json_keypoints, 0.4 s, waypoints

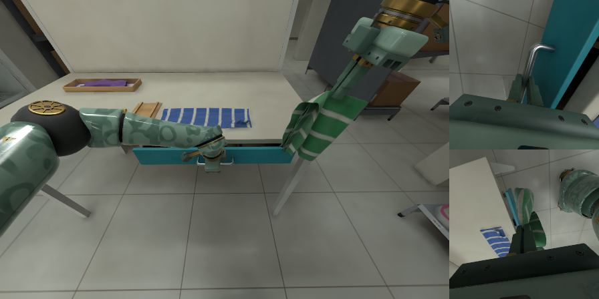R 567 -258 1035, 6 18 -98, -100 -1 -7, 3. L 608 38 723, 35 0 -94, 94 1 35, 12. Base. Head 0 46. Camera 235 0 1190, 70 0 -72, 0 -100 0
{"right": {"points": [559.2, -279.4, 1153.0, 578.6, -257.4, 1036.1, 555.4, -257.7, 1034.5]}, "left": {"points": [566.6, 38.2, 835.3, 623.3, 38.3, 728.4, 593.4, 37.9, 717.3]}, "base": [0.0, 0.0, 0.000], "head": [-0.001, 0.797]}

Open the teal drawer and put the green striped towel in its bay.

{"right": {"points": [558.7, -279.5, 1153.3, 576.5, -257.6, 1036.3, 556.6, -257.8, 1034.9]}, "left": {"points": [424.8, 36.0, 840.9, 460.7, 36.5, 725.5, 432.2, 36.4, 720.3]}, "base": [-0.1, 0.0, 0.000]}
